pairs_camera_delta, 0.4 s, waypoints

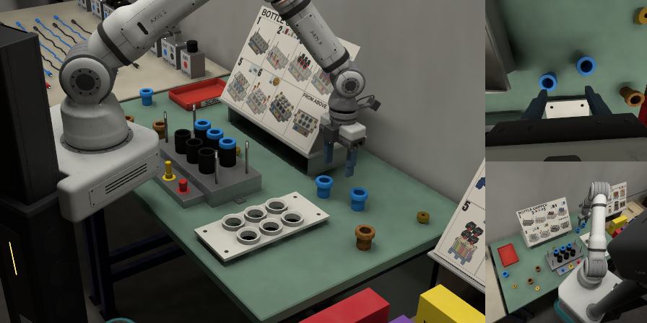R 232 8 1593, -1 87 50, 56 42 -71, 66. Base. Camera 1731, 1 -87 -50

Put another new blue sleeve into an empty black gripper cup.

position x=+52 y=+47 z=+3 rotation rx=-0.1 ry=+0.2 rz=-0.3
